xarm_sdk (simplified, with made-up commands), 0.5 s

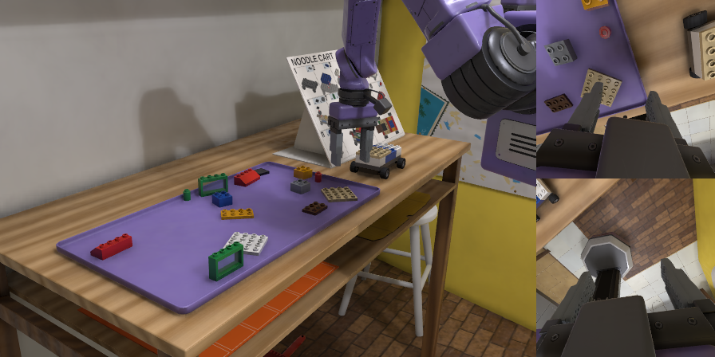R 401 -256 303, 0 0 -100, 0 -100 0, 94. L 470 153 78, 1 0 -100, -14 -99 0, 62. Camera -408 861 424, 82 -47 -34, -49 -87 0
right.set_servo_cartesian([401.5, -256.4, 302.7, -179.9, 0.0, 0.1])
right.set_gripper_position(850)
left.set_servo_cartesian([470.0, 153.4, 77.6, 179.8, -0.5, -7.9])
left.set_gripper_position(556)

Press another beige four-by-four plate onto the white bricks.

right.set_servo_cartesian([401.1, -257.1, 302.7, -179.9, -0.1, 0.1])
left.set_servo_cartesian([442.9, 199.0, 52.6, 179.8, 0.0, -20.2])
